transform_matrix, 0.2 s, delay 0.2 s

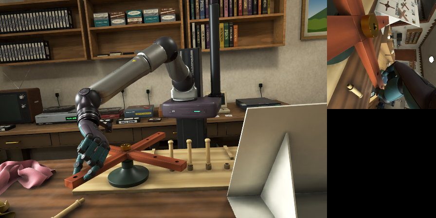R 810 -70 99, 69 -16 -71, 23 97 0, 13, tips 15 28 124, 15 67 125, 7 44 65, -10 41 58, -22 41 52. Base. Camera 1226 305 348, -92 -34 -19, -33 94 -7
matrix: -0.687 0.234 0.688 0.810 0.167 0.972 -0.163 -0.070 -0.707 0.003 -0.707 0.099; gripper: 0.013; thumb: 0.015 0.028 0.124; index: 0.015 0.067 0.125; middle: 0.007 0.044 0.065; ring: -0.010 0.041 0.058; little: -0.022 0.041 0.052
base: 0.000 0.000 0.000

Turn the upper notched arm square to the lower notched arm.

matrix: -0.708 0.038 0.706 0.814 0.028 0.999 -0.026 -0.039 -0.706 0.001 -0.708 0.099; gripper: 0.000; thumb: 0.017 0.041 0.121; index: 0.017 0.054 0.121; middle: 0.007 0.045 0.063; ring: -0.010 0.043 0.056; little: -0.021 0.042 0.051
